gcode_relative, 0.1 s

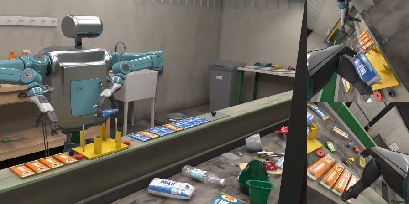R 432 -407 154, 2 -9 -100, 100 0 2, 96, tips 15 -26 114, 21 120 115, 4 120 116. L 421 -85 170, 10 1 -100, -26 97 -2, 96, tips 14 20 118, 22 -111 122, 4 -110 123. Base. Camera 1644 -1040 593, -68 70 -23, 71 70 3

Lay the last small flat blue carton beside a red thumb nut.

T2 G91 G1 X2.0 Y24.0 Z-1.8 A-0.2 B0.0 C6.9 S96.0
